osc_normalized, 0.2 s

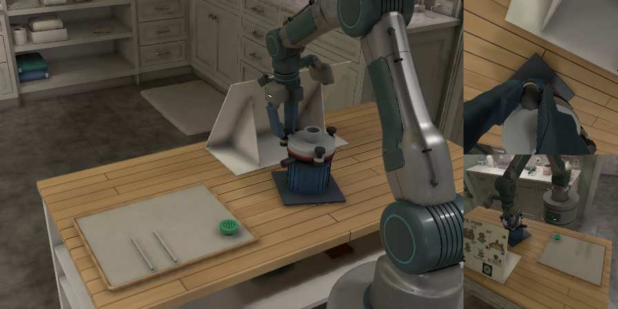R 626 -66 163, 3 -13 -99, 24 -96 14, 25. Camera -511 624 805, 80 -37 -48, -41 -91 2

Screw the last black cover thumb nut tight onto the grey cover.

[0.003, -0.017, 0.019, -0.003, 0.005, -0.004, 0.12]
